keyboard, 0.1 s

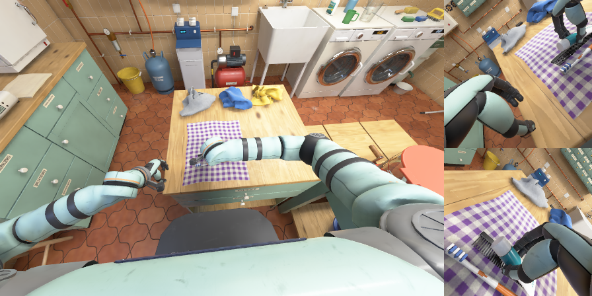R -43 565 327, 0 100 0, -13 0 99, 22, tips 13 21 105, 17 54 105, 3 56 105. L -216 538 218, 18 98 2, 10 0 -99, 35, tips 12 -16 104, 18 -64 105, 3 -63 105. Base. Head -6 54. Camera 1426, 1 85 53, 100 -1 0

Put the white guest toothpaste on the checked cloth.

R> d1 f3 x15
